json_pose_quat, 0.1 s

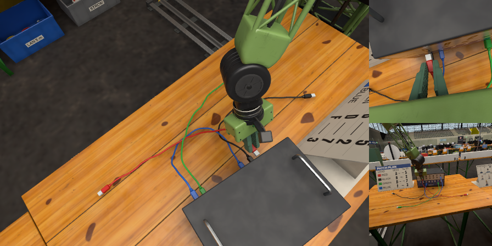R 897 273 122, 6 42 -91, 99 -15 0, 13. Base. Camera 1148 318 726, -25 -34 -91, -75 66 -4
{"arm": {"position": [0.897, 0.273, 0.122], "rotation": [0.142, -0.739, -0.638, -0.165], "gripper": 0.013}, "base": [0.000, 0.000, 0.000]}

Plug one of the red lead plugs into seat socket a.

{"arm": {"position": [0.898, 0.275, 0.121], "gripper": 0.006}}
